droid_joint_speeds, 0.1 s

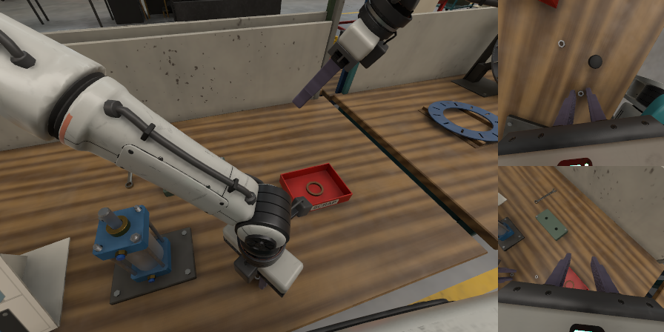R joints 123 57 -109 99 -69 67 -6, 539 -226 259, 35 35 -87, 70 -71 0, 50. L joints 114 -11 -121 112 103 -50 57, 261 -58 13, 0 0 -100, -82 -58 0, 26. Torso joints 366. Base. Camera 147 -16 493, 66 -14 -74, -20 -98 0

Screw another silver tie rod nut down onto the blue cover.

[0.00, 0.00, 0.00, 0.00, 0.00, 0.00, 0.00, 0.61, 0.00, 0.00, 0.00, 0.00, 0.00, 0.00, 0.00, 1.00, 0.000, 0.000, 0.000, 0.00]
